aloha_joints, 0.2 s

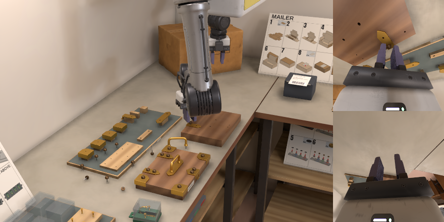R joints 29 79 -93 122 36 -48 -55, 197 -400 947, 0 0 -100, -86 -50 0, 30. L joints -13 10 -57 103 -6 -88 16, 138 -1 860, 0 0 -100, 67 74 0, 16. Torso joints 587. Base. Camera -539 1464 1648, 42 -80 -43, -89 -46 -1
[-0.234, 0.181, -1.003, 1.804, -0.103, -1.528, 0.280, 0.17, 0.498, 1.387, -1.624, 2.128, 0.623, -0.835, -0.965, 0.32, 0.587, 0.000, 0.000, 0.000]

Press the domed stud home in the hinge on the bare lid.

[-0.235, 0.183, -1.004, 1.807, -0.103, -1.527, 0.280, 0.00, 0.498, 1.387, -1.624, 2.127, 0.623, -0.835, -0.965, 0.32, 0.587, 0.000, 0.000, -0.001]
